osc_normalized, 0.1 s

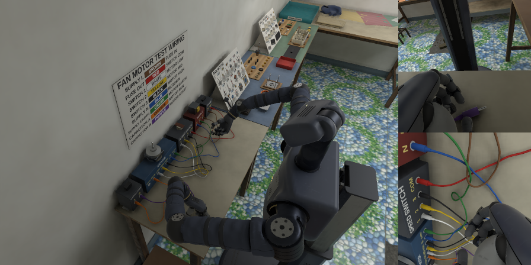R 497 -389 146, 58 81 -8, -1 -9 -100, 11, tips 17 29 106, 17 65 108, 7 44 74, -10 41 66, -21 38 59. L 388 82 9, -14 39 -91, 94 33 0, 12, tips 17 -28 106, 18 -66 108, 6 -44 74, -10 -40 66, -21 -39 59. Camera 188 613 1166, 25 -67 -70, -93 -36 1

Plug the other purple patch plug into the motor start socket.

[0.000, 0.000, 0.000, 0.000, 0.000, 0.000, 0.77, 0.000, 0.000, 0.000, 0.000, 0.000, 0.000, 0.000, 0.000, 0.000, 0.000, 0.000, 0.000, 0.000, 0.000, 0.000, 0.004, 0.003, -0.006, 0.000, 0.000, 0.000, 0.76, 0.000, 0.000, 0.000, 0.000, 0.000, 0.000, 0.000, 0.000, 0.000, 0.000, 0.000, 0.000, 0.000, 0.000, 0.000]
